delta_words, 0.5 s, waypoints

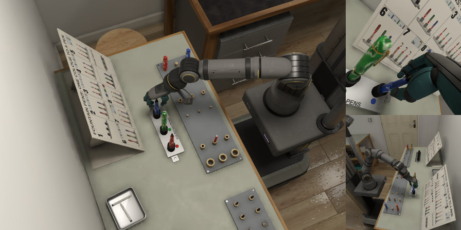R -17 1188 608, 2 100 1, -100 2 -9, 22, tips 13 22 105, 18 57 105, 3 57 105. Base. Camera 2148, 3 90 43, 100 -3 0

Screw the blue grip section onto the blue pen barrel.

R left 1 up 4 away 1 tipnear 1 ccw 60 tipleft 1 close 1t500500500m500499500 B500500500
